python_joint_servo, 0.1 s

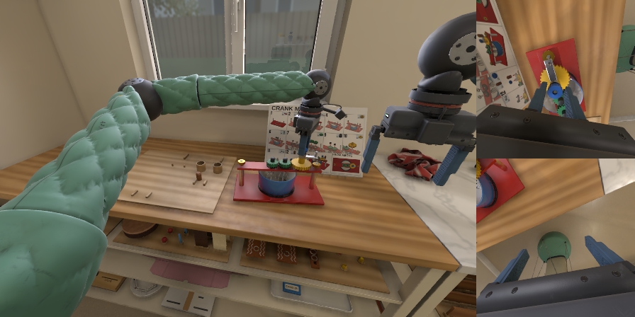R joints 114 49 -85 125 -64 99 -101, 556 -149 261, 0 0 -100, 0 -100 0, 110. L joints 106 30 -94 97 104 -93 145, 777 41 177, 0 1 -100, -98 20 0, 34. Torso joints 505. Base. Camera 147 32 461, 82 33 -48, 37 -93 0
right.servo_j([1.985, 0.849, -1.489, 2.188, -1.123, 1.724, -1.757])
right.gripper.move(0.110)
left.servo_j([1.857, 0.531, -1.636, 1.697, 1.819, -1.621, 2.536])
left.gripper.move(0.034)
torso.move(0.505)
base.move(0.000, 0.000, 0.000)

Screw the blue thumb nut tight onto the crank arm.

left.servo_j([1.857, 0.530, -1.635, 1.694, 1.819, -1.623, 2.534])
left.gripper.move(0.015)
